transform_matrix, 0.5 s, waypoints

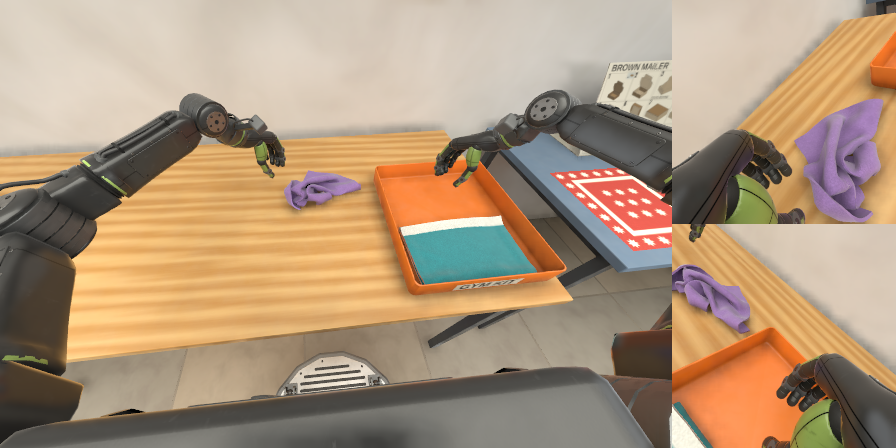R 535 -346 134, -16 19 -97, 90 43 -6, 41, tips 15 19 124, 21 75 125, 4 75 125, -12 75 122, -27 78 109. L 623 116 126, -6 -16 -99, -91 42 -1, 35, tips 15 -23 124, 21 -73 125, 4 -72 125, -13 -73 121, -28 -75 109. Base. Head -5 52. Camera 98 -8 526, 61 -5 -79, -9 -100 0
right matrix: -0.405 0.901 -0.156 0.535 0.882 0.430 0.195 -0.346 0.242 -0.058 -0.968 0.134; gripper: 0.041; thumb: 0.015 0.019 0.124; index: 0.021 0.075 0.125; middle: 0.004 0.075 0.125; ring: -0.012 0.075 0.122; little: -0.027 0.078 0.109
left matrix: -0.416 -0.907 -0.062 0.623 -0.893 0.421 -0.160 0.116 0.171 -0.011 -0.985 0.126; gripper: 0.035; thumb: 0.015 -0.023 0.124; index: 0.021 -0.073 0.125; middle: 0.004 -0.072 0.125; ring: -0.013 -0.073 0.121; little: -0.028 -0.075 0.109
base: 0.000 0.000 0.000
head: -0.089 0.906

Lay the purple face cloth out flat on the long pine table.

right matrix: -0.405 0.901 -0.155 0.535 0.882 0.430 0.194 -0.346 0.242 -0.058 -0.969 0.135
left matrix: -0.349 -0.937 0.014 0.694 -0.932 0.346 -0.105 0.045 0.094 -0.050 -0.994 0.090; gripper: 0.029; thumb: 0.015 -0.025 0.124; index: 0.021 -0.071 0.125; middle: 0.004 -0.071 0.125; ring: -0.013 -0.071 0.121; little: -0.028 -0.073 0.109
